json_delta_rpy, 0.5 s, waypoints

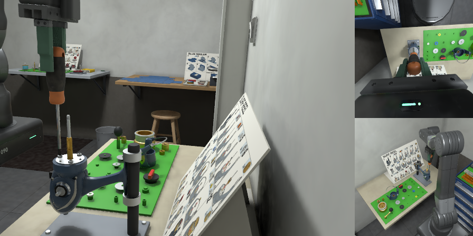R 452 -273 326, -3 1 -100, -4 100 1, 31. Base. Camera 747 -768 373, -13 96 -25, 99 15 5

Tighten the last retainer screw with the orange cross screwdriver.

{"arm": {"position": {"x": 3.4, "y": -3.1, "z": 5.6}, "rotation": {"roll": -0.4, "pitch": 0.1, "yaw": 63.2}, "grip": 0.01}, "base": {"forward": -0.1, "left": 0.0, "turn_left": 0.0}}
